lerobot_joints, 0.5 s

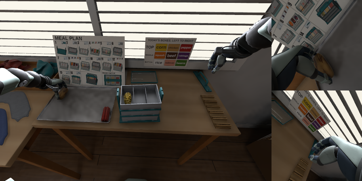R joints 157 38 40 92 62 -19 -37, 542 -299 236, 0 -1 -100, 99 -10 1, 12, tips 12 27 104, 20 52 105, 5 52 105, -8 34 56. L joints 139 49 11 83 22 -13 -55, 575 459 27, 0 5 -100, -100 2 1, 54, tips 12 8 104, 12 -81 105, 5 -37 62, -8 -34 55. Torso joints 639. Base. Head 3 46. Camera 135 5 513, 69 3 -72, 5 -100 0
{"right_j1.pos": 156.8, "right_j2.pos": 38.3, "right_j3.pos": 40.0, "right_j4.pos": 92.1, "right_j5.pos": 61.6, "right_j6.pos": -19.2, "right_j7.pos": -36.9, "right_grip.pos": 15, "right_thumb_x.pos": 12.2, "right_thumb_y.pos": 27.5, "right_thumb_z.pos": 104.3, "right_index_x.pos": 19.9, "right_index_y.pos": 51.7, "right_index_z.pos": 105.3, "right_middle_x.pos": 5.5, "right_middle_y.pos": 52.1, "right_middle_z.pos": 105.0, "right_ring_x.pos": -8.1, "right_ring_y.pos": 33.7, "right_ring_z.pos": 55.5, "left_j1.pos": 139.2, "left_j2.pos": 49.1, "left_j3.pos": 11.0, "left_j4.pos": 82.7, "left_j5.pos": 22.0, "left_j6.pos": -13.4, "left_j7.pos": -55.4, "left_grip.pos": 68, "left_thumb_x.pos": 12.5, "left_thumb_y.pos": 8.1, "left_thumb_z.pos": 103.8, "left_index_x.pos": 12.5, "left_index_y.pos": -81.0, "left_index_z.pos": 105.2, "left_middle_x.pos": 5.3, "left_middle_y.pos": -36.8, "left_middle_z.pos": 62.1, "left_ring_x.pos": -8.2, "left_ring_y.pos": -33.8, "left_ring_z.pos": 55.1, "t1.pos": 639.0, "forward.pos": 0.0, "left.pos": 0.0, "turn_left.pos": 0.0, "pan.pos": 2.6, "tilt.pos": 45.8}

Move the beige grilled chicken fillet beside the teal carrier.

{"right_j1.pos": 156.8, "right_j2.pos": 38.2, "right_j3.pos": 40.0, "right_j4.pos": 92.0, "right_j5.pos": 61.6, "right_j6.pos": -19.2, "right_j7.pos": -36.9, "right_grip.pos": 15, "right_thumb_x.pos": 12.2, "right_thumb_y.pos": 27.7, "right_thumb_z.pos": 104.3, "right_index_x.pos": 19.9, "right_index_y.pos": 51.2, "right_index_z.pos": 105.3, "right_middle_x.pos": 5.5, "right_middle_y.pos": 52.1, "right_middle_z.pos": 104.9, "right_ring_x.pos": -8.2, "right_ring_y.pos": 33.7, "right_ring_z.pos": 55.6, "left_j1.pos": 139.0, "left_j2.pos": 49.2, "left_j3.pos": 11.0, "left_j4.pos": 82.6, "left_j5.pos": 21.8, "left_j6.pos": -13.4, "left_j7.pos": -55.4, "left_grip.pos": 46, "left_thumb_x.pos": 13.3, "left_thumb_y.pos": -8.0, "left_thumb_z.pos": 107.2, "left_index_x.pos": 13.3, "left_index_y.pos": -65.5, "left_index_z.pos": 106.8, "left_middle_x.pos": 5.3, "left_middle_y.pos": -36.8, "left_middle_z.pos": 59.6, "left_ring_x.pos": -8.2, "left_ring_y.pos": -33.8, "left_ring_z.pos": 53.1, "t1.pos": 638.9, "forward.pos": 0.0, "left.pos": 0.0, "turn_left.pos": 0.0, "pan.pos": 2.6, "tilt.pos": 45.8}
